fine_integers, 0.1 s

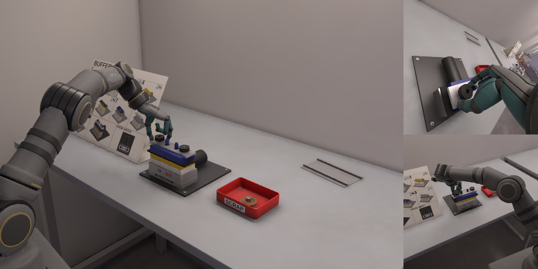R 569 196 976, 0 0 -100, 62 -78 0, 23, tips 14 15 104, 13 63 105, 6 37 55. Base. Camera -79 -747 1459, 60 70 -38, 76 -65 0
56867,19580,97563,29629,10342,-86,2289,1350,1463,10405,1348,6306,10546,551,3718,5529,0,0,0

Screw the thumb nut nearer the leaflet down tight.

56864,19645,97589,29626,10358,-89,2537,1330,1337,10414,1265,6554,10517,551,3725,6016,0,17,-1
